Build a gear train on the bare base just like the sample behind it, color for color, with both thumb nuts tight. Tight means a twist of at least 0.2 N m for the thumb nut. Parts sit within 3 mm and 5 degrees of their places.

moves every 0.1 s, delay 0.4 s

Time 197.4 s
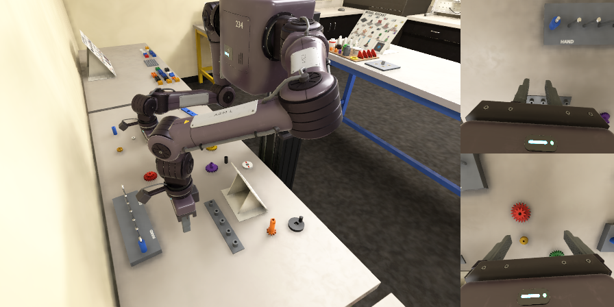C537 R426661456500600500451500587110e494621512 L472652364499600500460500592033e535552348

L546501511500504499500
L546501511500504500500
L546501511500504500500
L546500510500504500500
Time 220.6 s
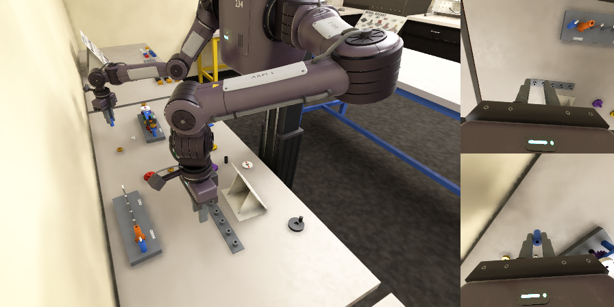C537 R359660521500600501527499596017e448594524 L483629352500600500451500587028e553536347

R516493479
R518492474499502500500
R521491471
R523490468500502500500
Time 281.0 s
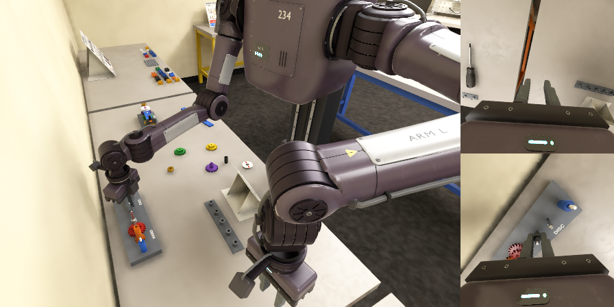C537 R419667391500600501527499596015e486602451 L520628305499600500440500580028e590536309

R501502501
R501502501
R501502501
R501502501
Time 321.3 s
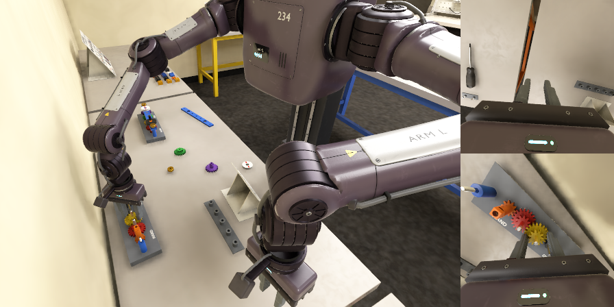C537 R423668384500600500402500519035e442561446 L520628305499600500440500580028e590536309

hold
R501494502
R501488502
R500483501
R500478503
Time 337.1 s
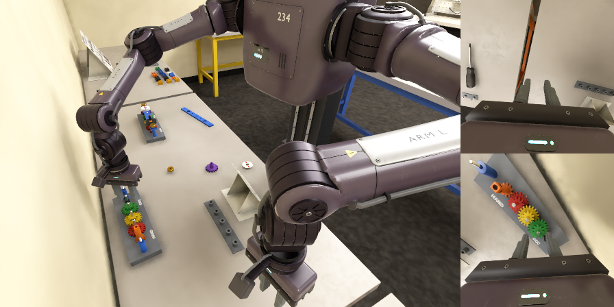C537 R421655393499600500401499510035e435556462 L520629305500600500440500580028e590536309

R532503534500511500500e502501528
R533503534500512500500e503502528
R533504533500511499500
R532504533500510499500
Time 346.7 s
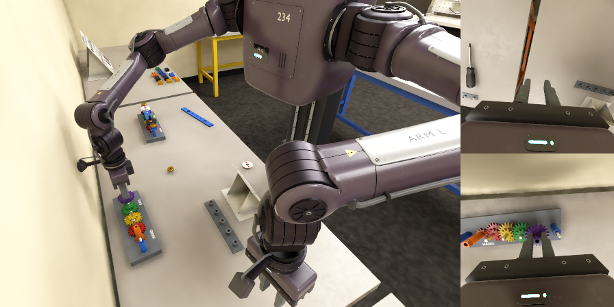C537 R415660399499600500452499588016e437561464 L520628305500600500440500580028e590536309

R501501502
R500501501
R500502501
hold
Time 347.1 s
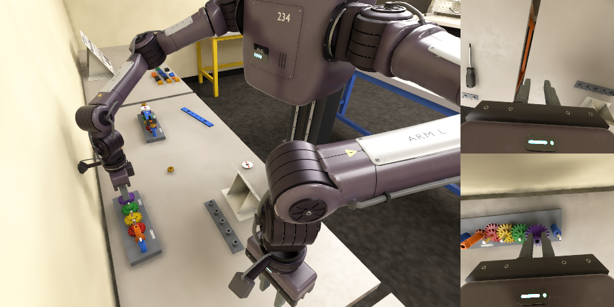C537 R414662399499600500452499588016e437562463 L520628305500600500440500580028e590536309

R501501501
R501502501
hold
R500499501
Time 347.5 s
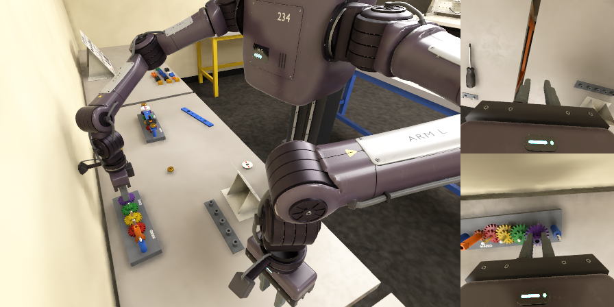C537 R414663399499600500452499588016e437562463 L520628305499600500440500580028e590536309

hold
hold
hold
hold
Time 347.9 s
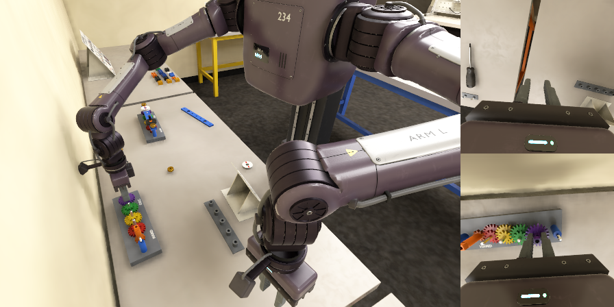C537 R414663399499600500452499588016e437562463 L520628305499600500440500580028e590536309

hold
R501500502500500500515
R501500502500500499508
hold
hold
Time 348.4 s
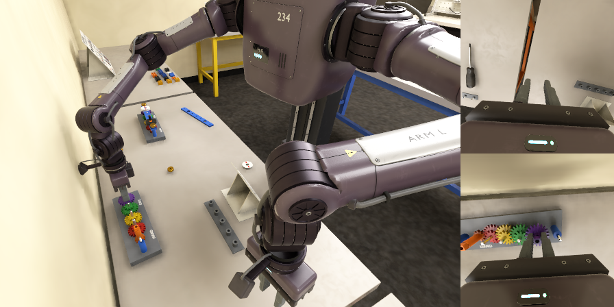C537 R414663399499600500452499588016e437562463 L520628305500600500440500580028e590536309

R501499501
hold
hold
R501494501
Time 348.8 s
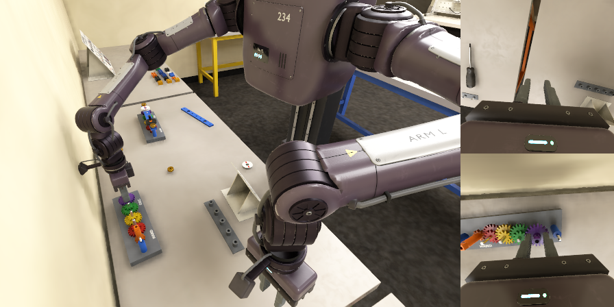C537 R414663399500600500452500588024e437562463 L520628305499600500440500580028e590536309

R500488501
R500482502
R502479505500498500504
R505481516500494500500
R510487528500491500503
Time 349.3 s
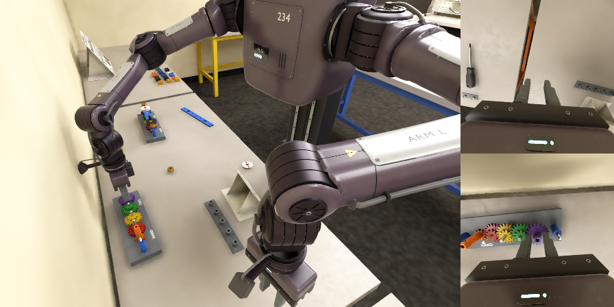C537 R414660399500600500452500588024e437561463 L520628305500600500440500580028e590536309

R513494539500487500500
R514499545500485500500
R515501547500484500500
R515501546500484500504
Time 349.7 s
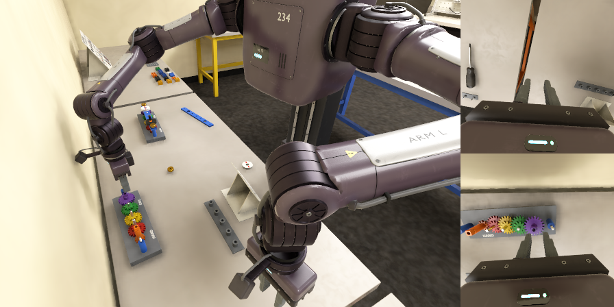C537 R416653404500600500447500585027e435558468 L520629305500600500440500580028e590536309

R515500546500484499500e507488538
R515499545500484499505e509486537
R515499545500484500500
R515501546500484500500
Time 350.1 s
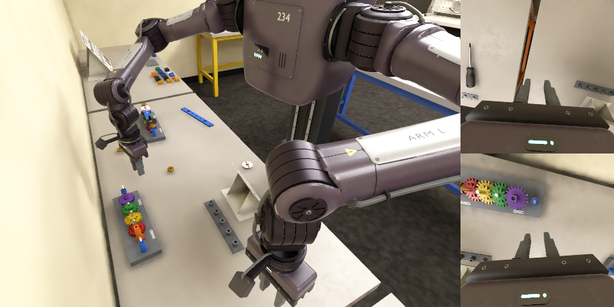C537 R423653426499600500426499568027e437555493 L520628305499600500440500580028e590536309

R514500546500484500500
R515500546500484500504
R515500545500484500500
R516500545500484500500
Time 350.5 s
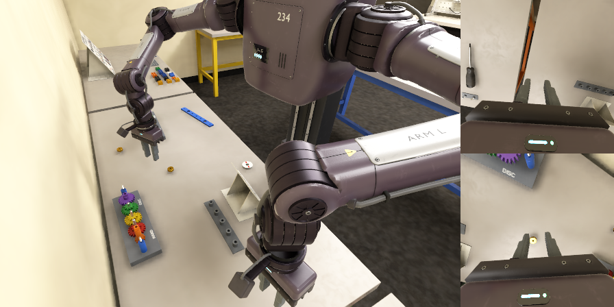C537 R430653446499600500412500547032e443548510 L520628305500600500440500580028e590537309

R515500545500484500500
R515501545500484500503
R514501546500484500500
R513501545500484500500
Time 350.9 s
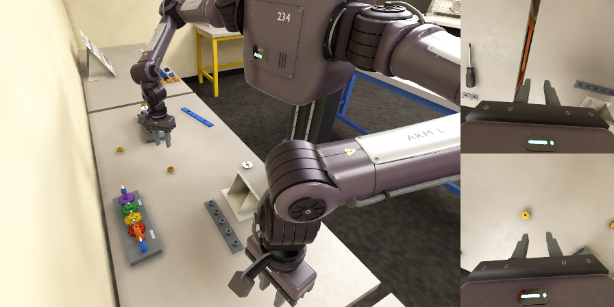C537 R437653466499600500403499524036e453541525 L520628305500600500440500580028e590537309

R512502545500485500500
R512504545500486500500e522484512
R510505546500487500500
R508506546500487500503
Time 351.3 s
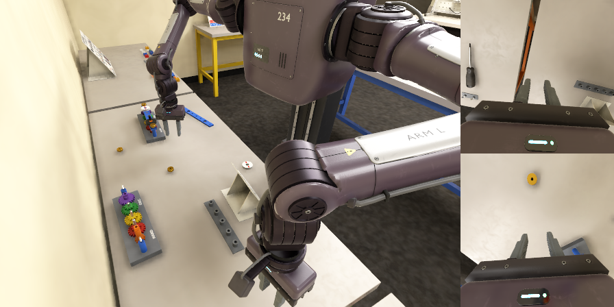C537 R443653486499600500400499499039e465531535 L520628305500600500440500580028e590537309

R507507547500487500500
R507508546500488500504
R507509546500489500500
R507508546500489500504
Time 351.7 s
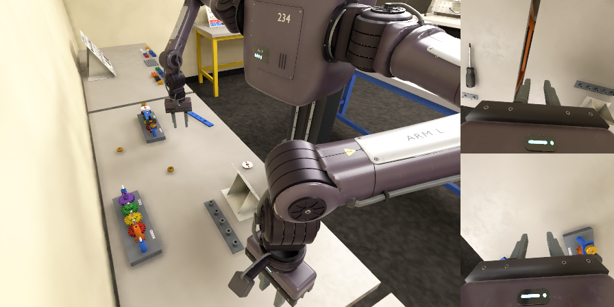C537 R447656506500600500402500478039e474524539 L520628305500600500440500580028e590537309

R507508545500488500500e502499501
R507508545500488501500
R506508546500489501500
R507507546500489500500
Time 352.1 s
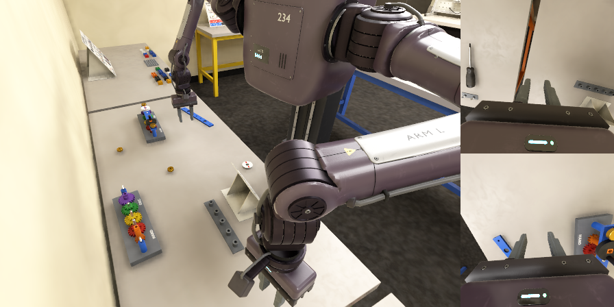C537 R450659525500600500407500463044e476521540 L520628305500600500440500580028e590537309

R506506541500490500505
R505505536500491500500
R505504530501493500497
R504503524501494501500
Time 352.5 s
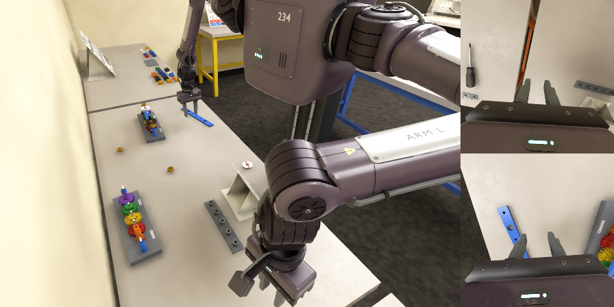C537 R453664548500600499417500445044e474522539 L520628305500600500440500580028e590537309

R503502518500495501500
R503502512500497500507
R502501507
hold
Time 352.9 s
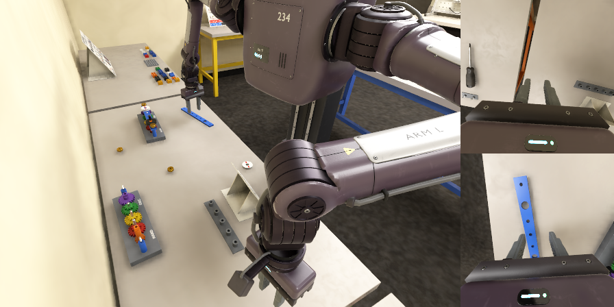C537 R454666561500600500424500435049e471525538 L520628305500600500440500580028e590537309

hold
hold
hold
hold
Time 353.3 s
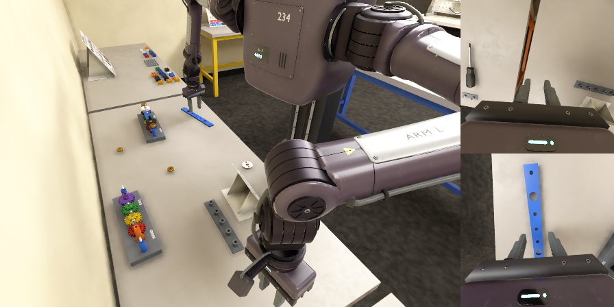C537 R455667565500600500426500433046e470527538 L520628305500600500440500580028e590537309

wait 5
R502500499
hold
R502499499
hold
hold
R501501500e494502497
R501504500e492505496
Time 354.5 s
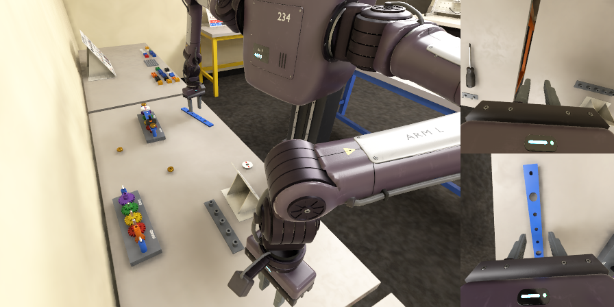C537 R455667565500600500426500433046e470527538 L520628305500600500440500580028e590537309

R502506500e493506496
R502507500e494508497
R502508500e493510496
R502510499
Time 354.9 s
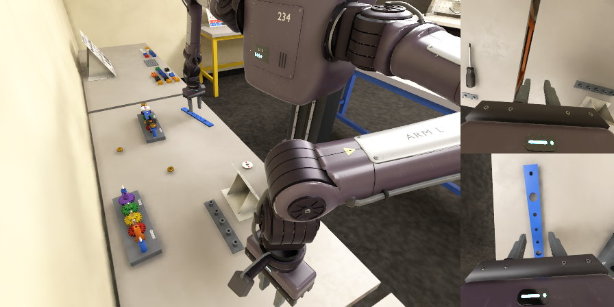C537 R455667565500600500426500433046e468528537 L520628305500600500440500580028e590536309

R503511500
R502511500
R501510500
R502508500
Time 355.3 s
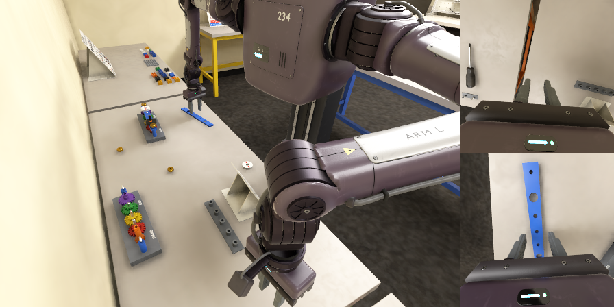C537 R456671565500600500426500433046e465532535 L520628305500600500440500580028e590537309

R501506501
R501504500
R501501500
hold
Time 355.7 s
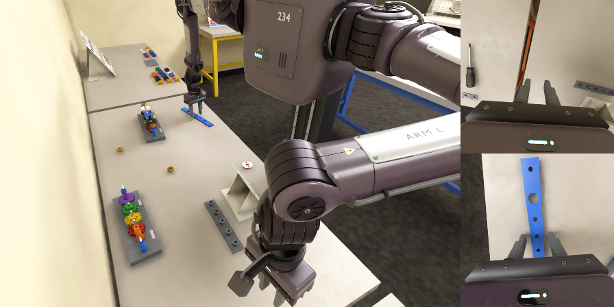C537 R456676564500600500426500433046e463537534 L520628305500600500440500580028e590537309

hold
R501499500500500500460
R501499500500500500460
R501500500500500500460
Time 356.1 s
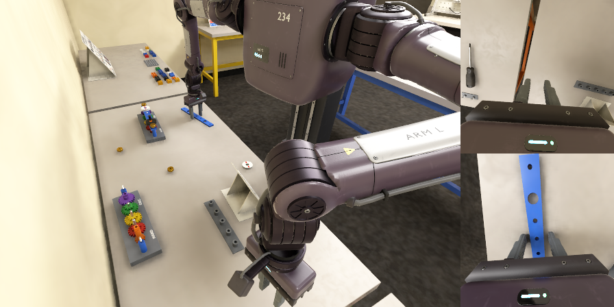C537 R456678565500600500426500433046e462539533 L520628305500600500440500580028e590537309

hold
R502499500500500500460
hold
R501499500
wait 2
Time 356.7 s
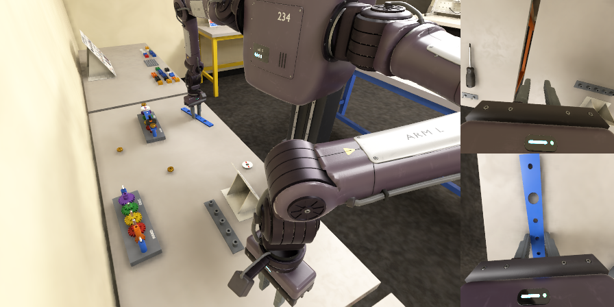C537 R456678565501600500426500433028e462539533 L520628305500600500440500580028e590537309

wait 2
R501496500
R501492500
R501487500
R501484500
R501479500e507480504
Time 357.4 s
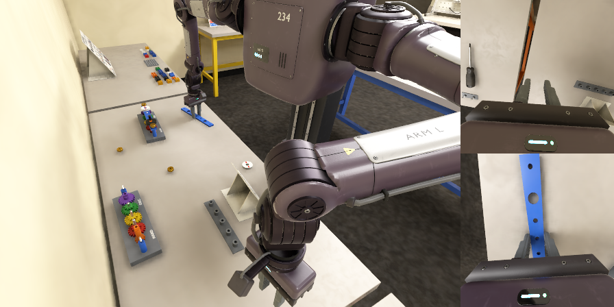C537 R456678565501600500426500433027e462539533 L520628305500600500440500580028e590537309

R501476498e507475503
R502472496
R501472490
R501476480500501500500
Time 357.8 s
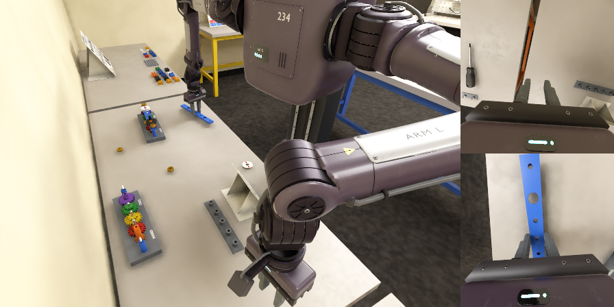C537 R456670565500600500426500433027e465530535 L520628305500600500440500580028e590536309

R501482469500502500500
R501487463
R502492462499501500500
R501494462499502500500
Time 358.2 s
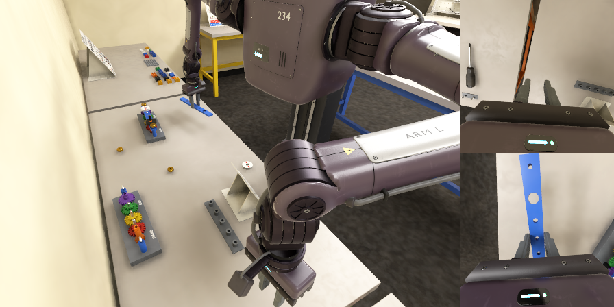C537 R456660561500600500426500433027e469521536 L520628305500600500440500580028e590536309

R500494461
R501494461500501500500
R502494461500502500500
R501494461
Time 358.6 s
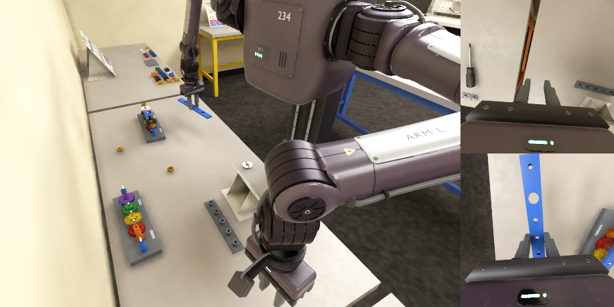C537 R456655543500600500424500435027e473511536 L520628305500600500440500580028e590536309

R501494461500501500500
R502494462500502500500
R502494462
R501494461499501500500
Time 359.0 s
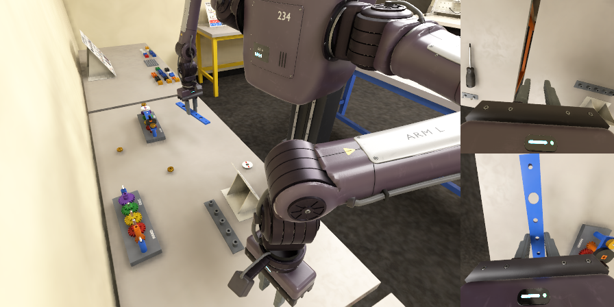C537 R456652525500600500422500437027e474510536 L520628305500600500440500580028e590536309

R500494461499501500500e497513502
R499495461500502500500
R498495461
R497496461500501500500
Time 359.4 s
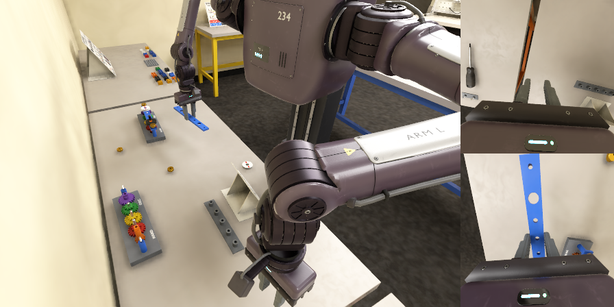C537 R456650510500600500421500439027e473511536 L520628305500600500440500580028e590536309

R496496461500502500500
R495497460
R494499461500501500500
R493500462500502500500
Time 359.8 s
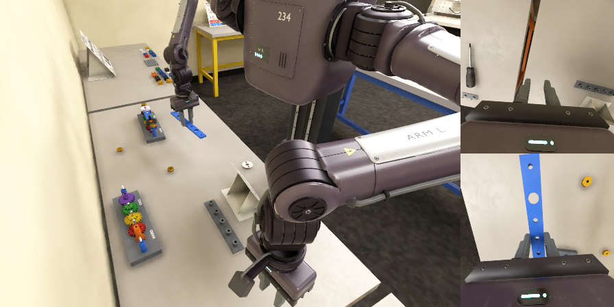C537 R455648492500600500420500440027e470517536 L520628305500600500440500580028e590537309

R492500462
R492500461500501501500
R492500462500502501500
R492500462
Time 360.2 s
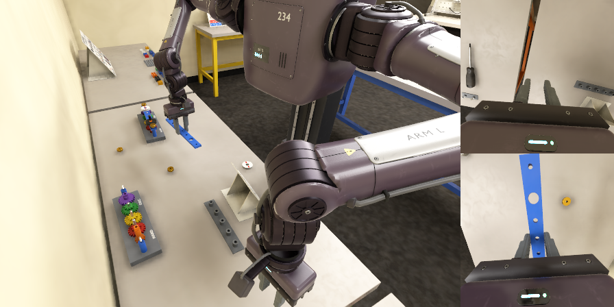C537 R451647472501600500418500443027e460533532 L520628305500600500440500580028e590536309

R492500462500501500500
R493500462500501500500
R492500461500502500500
R493500462e483518463
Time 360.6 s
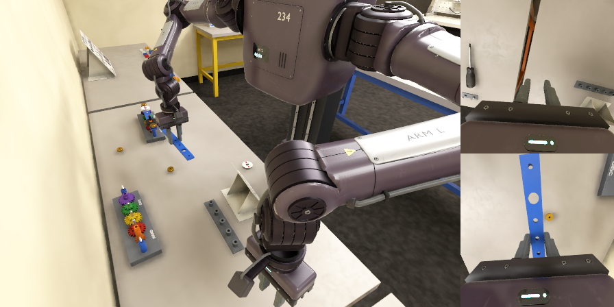C537 R447647455500600500417500445027e452547523 L520628305500600500440500580028e590536309

R493500462500501500500e482509461
R492500462500502501500e483504460
R492500463e484500460
R492499463499501500500e486496460
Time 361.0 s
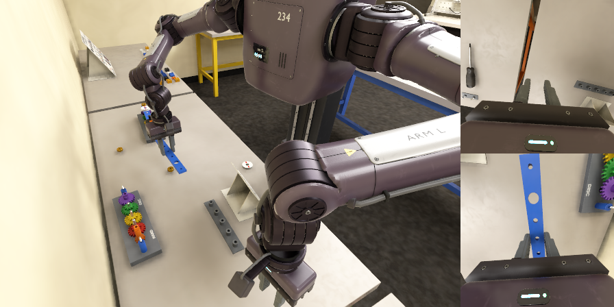C537 R443648437500600500416500446027e445558508 L520628305500600500440500580028e590537309

R491499463499502500500e488493459
R492499463e490491457
R492500462500501500500e492490456
R490501463500501500500e496491457
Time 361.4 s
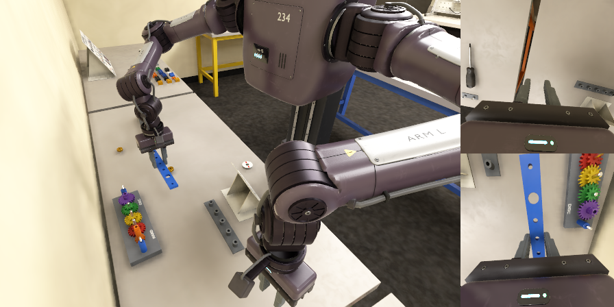C537 R439648420500600500414500448027e437558491 L520628305500600500440500580028e590537309

R488503465e500497460
R488506469
R488508473
R488507477
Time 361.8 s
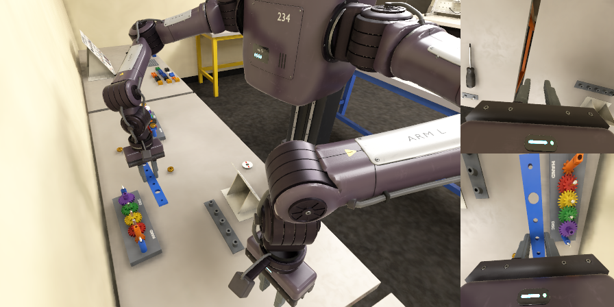C537 R434649403500600500413500450027e434554472 L520628305500600500440500580028e590536309

R490507481
R492505485
R493504488
R495503491
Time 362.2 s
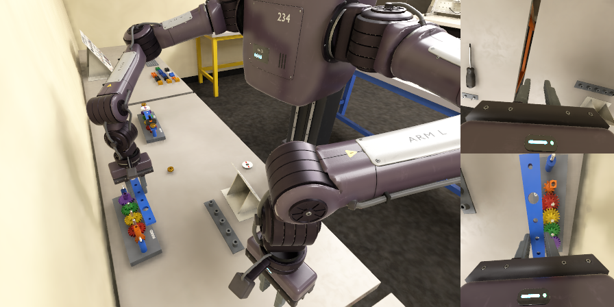C537 R429652391500600500413500450027e435555461 L520628305499600500440500580028e590537309

R497502494
hold
hold
R500499502
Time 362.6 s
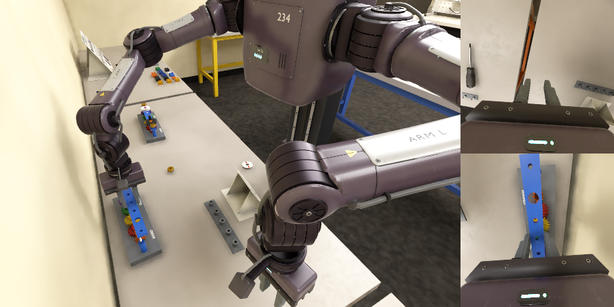C537 R425655383500600500413500450027e438556450 L520628305499600500440500580028e590537309

R500499502500501500500
hold
hold
hold
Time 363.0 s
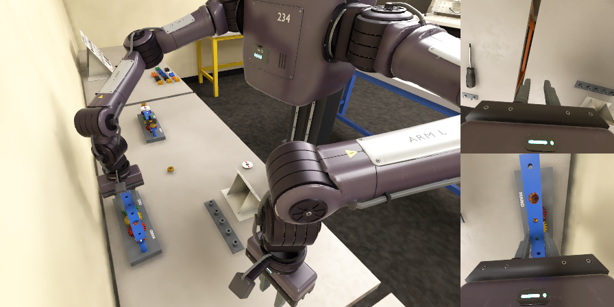C537 R424655382500600500413500450027e438556449 L520628305499600500440500580028e590537309

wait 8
R500499503
hold
R500499502
hold
hold
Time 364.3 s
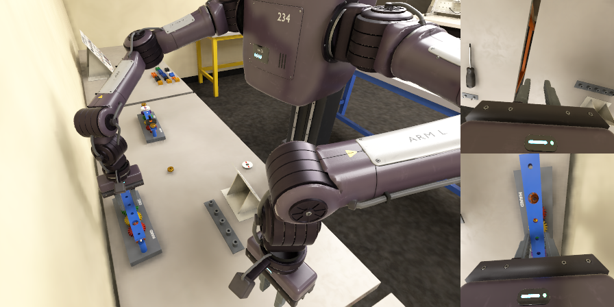C537 R424655383500600500413500451027e438557449 L520628305499600500440500580028e590537309

hold
R500500501
R499501501
hold
R500501501
hold
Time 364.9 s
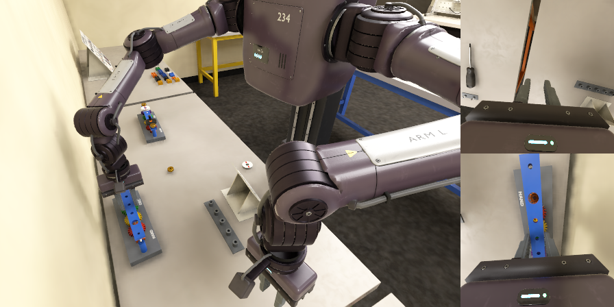C537 R424655383500600500413500451027e438557449 L520628305499600500440500580028e590537309

R500501502
hold
R500500502
R501500502
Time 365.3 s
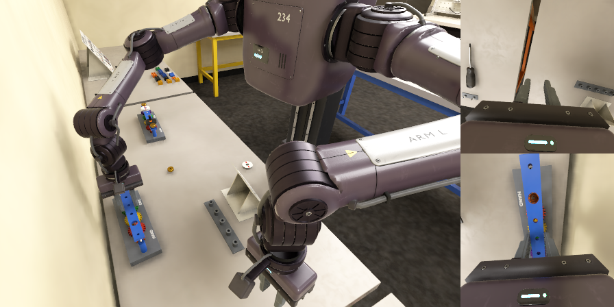C537 R424656383500600500413500451027e439557449 L520628305499600500440500580028e590537309

R501500502
R500500502
R500500501
R501500501
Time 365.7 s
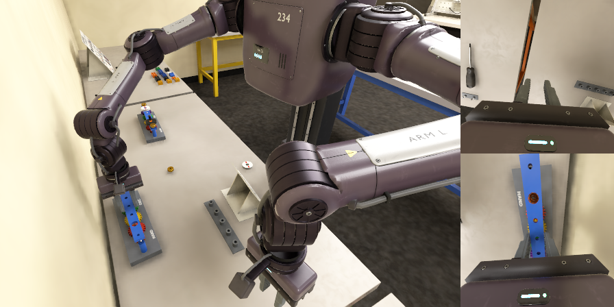C537 R424656383500600500413500451027e439557449 L520628305499600500440500580028e590537309

R501500502
R501500502
R500500502
R500501502
